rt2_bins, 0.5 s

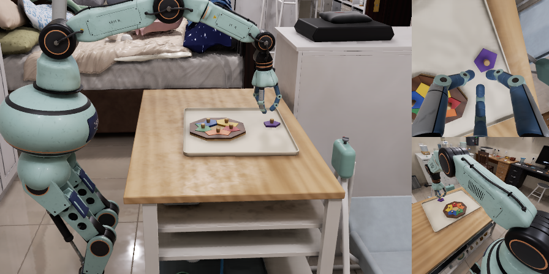R 687 38 75, 10 1 -100, 54 -84 5, 25, tips 0 -21 147, 18 10 147, -18 10 147. Base. Camera 368 -1632 661, 5 92 -39, 100 -5 1

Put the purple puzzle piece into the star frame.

0 142 131 123 128 127 130 209 128 128 128 128 128 128 128 128 128 128 128 128
